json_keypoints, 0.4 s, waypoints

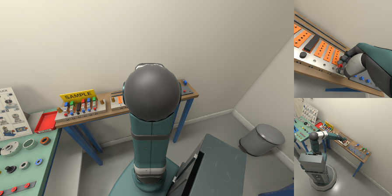R 341 -340 72, 1 -1 -100, 61 -79 1, 8, tips 15 33 124, 24 56 125, 6 57 125. Base. Head -53 44. Camera -11 108 600, 43 -57 -69, -80 -60 0
{"arm": {"points": [340.4, -338.3, 192.3, 332.6, -328.9, 72.1, 349.8, -351.1, 72.6], "thumb": [14.5, 33.5, 124.4], "index": [24.0, 56.0, 125.4], "middle": [6.5, 57.2, 125.3]}, "base": [0.0, 0.0, 0.000], "head": [-0.924, 0.768]}

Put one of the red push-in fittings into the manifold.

{"arm": {"points": [343.1, -335.9, 188.6, 338.1, -329.1, 68.5, 350.4, -344.8, 68.7], "thumb": [15.5, 38.5, 123.4], "index": [22.9, 51.7, 123.6], "middle": [6.1, 54.0, 123.9]}, "base": [0.3, 0.0, 0.000], "head": [-0.911, 0.763]}
